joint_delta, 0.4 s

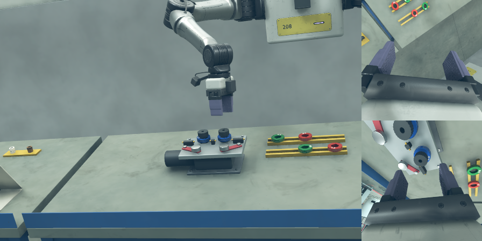R joints 103 36 -119 80 -85 61 150, 656 -267 173, 23 -2 -97, -93 30 -22, 63. L joints 91 41 -48 107 103 -99 -147, 474 154 477, 19 -47 -86, -65 -72 25, 94. Torso joints 408. Camera 2086 7 710, -90 -26 -35, -22 96 -16

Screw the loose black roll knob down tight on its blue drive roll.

R555588493711284455620531 L497502499503498502500500 T503
